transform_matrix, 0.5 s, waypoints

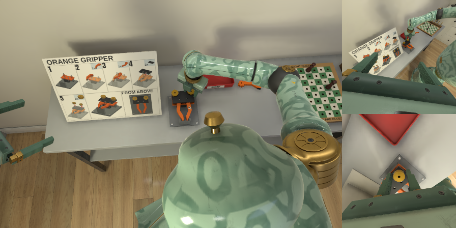R 478 -224 88, 0 0 -100, -87 -50 0, 38. L 423 267 466, 27 -77 -57, -96 -24 -13, 110. Base. Camera 97 67 993, 34 -17 -93, -47 -88 -1
right matrix: 0.502 -0.865 0.000 0.478 -0.865 -0.502 0.004 -0.224 -0.004 -0.002 -1.000 0.088; gripper: 0.038
left matrix: 0.039 -0.961 0.273 0.423 -0.587 -0.243 -0.772 0.267 0.809 -0.130 -0.574 0.466; gripper: 0.110
base: 0.000 0.000 0.000

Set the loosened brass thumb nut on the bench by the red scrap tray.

right matrix: -0.573 -0.820 0.004 0.477 -0.820 0.573 0.001 -0.225 -0.003 -0.003 -1.000 0.088
